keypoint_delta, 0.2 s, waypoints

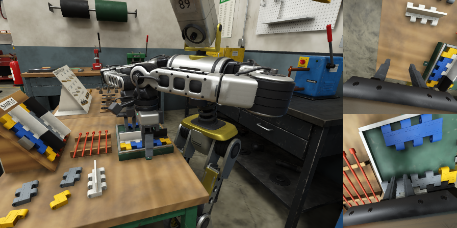R -174 352 759, 0 100 0, 95 0 31, 18. L -66 281 487, 0 100 0, -31 0 95, 52. Base. Camera 412, 1 34 94, 100 -2 0

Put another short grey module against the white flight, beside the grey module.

R499502500517500505483500494 B500500500
